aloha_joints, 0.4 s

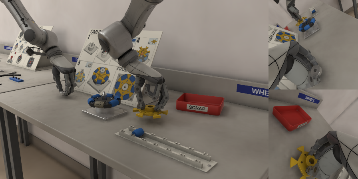R joints 89 19 -98 83 -120 84 -56, 599 25 850, -1 0 -100, 83 -56 0, 26, tips 15 29 134, 27 71 135, 7 72 135, -11 47 60. L joints 68 99 -118 131 80 -5 -20, 398 400 824, 0 0 -100, -54 84 0, 21, tips 15 -32 134, 26 -71 135, 7 -67 135, -11 -46 60. Torso joints 730. Camera 243 -661 1114, 39 88 -26, 91 -40 0
[1.185, 1.721, -2.062, 2.278, 1.393, -0.095, -0.357, 0.20, 0.015, -0.032, 0.134, 0.026, -0.071, 0.135, 0.007, -0.067, 0.135, -0.011, -0.046, 0.060, 1.560, 0.328, -1.702, 1.453, -2.097, 1.472, -0.976, 0.25, 0.015, 0.029, 0.134, 0.027, 0.071, 0.135, 0.007, 0.072, 0.135, -0.011, 0.047, 0.060, 0.730]

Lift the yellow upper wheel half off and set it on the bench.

[1.185, 1.721, -2.062, 2.278, 1.392, -0.096, -0.355, 0.06, 0.013, -0.062, 0.122, 0.022, -0.050, 0.127, 0.007, -0.059, 0.131, -0.011, -0.046, 0.060, 1.542, 0.312, -1.715, 1.439, -2.118, 1.461, -0.961, 0.11, 0.016, 0.057, 0.125, 0.024, 0.056, 0.131, 0.007, 0.059, 0.130, -0.011, 0.047, 0.060, 0.730]
